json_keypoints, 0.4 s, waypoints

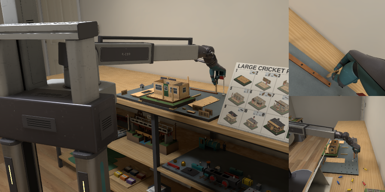R 832 -389 77, 0 0 -100, 92 -38 0, 0, tips 15 39 122, 16 59 122, 6 36 86, -9 31 78, -18 32 70. Base. Camera -1056 -818 550, 87 42 -27, 42 -91 -5
{"arm": {"points": [832.2, -389.2, 197.2, 823.2, -385.4, 77.2, 841.6, -393.1, 77.2], "thumb": [15.2, 38.6, 121.9], "index": [16.4, 58.5, 121.6], "middle": [6.2, 36.2, 86.3], "ring": [-8.7, 31.4, 77.6], "little": [-18.2, 32.0, 69.7]}, "base": [0.0, 0.0, 0.000]}

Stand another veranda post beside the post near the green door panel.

{"arm": {"points": [832.3, -389.3, 197.2, 823.1, -385.4, 77.2, 841.8, -393.2, 77.2], "thumb": [16.3, 50.4, 117.3], "index": [18.6, 45.9, 117.5], "middle": [6.1, 34.0, 81.6], "ring": [-8.6, 29.8, 72.7], "little": [-15.8, 30.5, 64.7]}}
